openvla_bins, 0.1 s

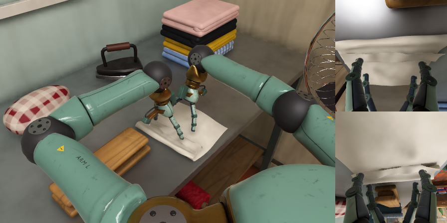R 34 21 741, -29 88 38, 69 46 -56, 83, tips 0 -50 96, 0 49 97. L 1 40 716, 14 67 73, -68 -47 56, 83, tips 0 50 96, 0 -49 97. Camera 531, -1 -76 -65

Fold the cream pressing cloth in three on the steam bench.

124 132 125 128 128 128 255 128 128 128 128 128 128 132 135 125 133 127 120 255 128 128 128 128 128 128
